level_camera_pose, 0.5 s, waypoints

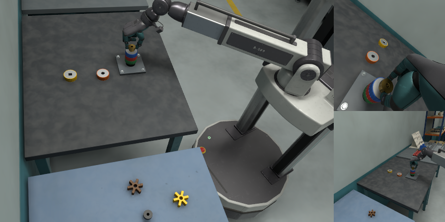R -16 904 1034, 1 100 0, -99 1 -16, 11, tips 13 25 122, 15 67 123, 6 35 84, -8 31 76, -18 32 68. Base. Camera 1015, 12 78 61, 99 -15 0
R496726509501600500401501484011t500500500i500500500m500500500r500500500l500500500 B500500500

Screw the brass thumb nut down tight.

R496726509500600500444500583000t505514497i501487497m500497492r500498493l502498492
